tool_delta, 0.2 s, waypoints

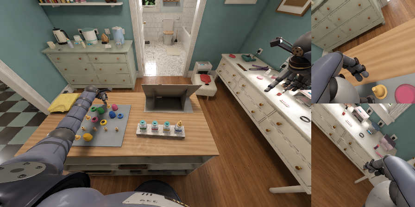R 556 300 370, 0 100 0, 97 0 23, 96, tips 15 -12 123, 21 106 124, 4 106 125, -13 107 122, -28 104 102. L -411 618 591, 1 100 0, 30 -1 -96, 36, tips 15 -22 125, 24 -72 126, 6 -72 125, -10 -40 66, -21 -39 60. Base. Camera 705, 0 74 67, 100 0 0

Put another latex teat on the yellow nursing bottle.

R499500500t500500500 L501498504501500499501t499501500m500500500l499500499 B500500500
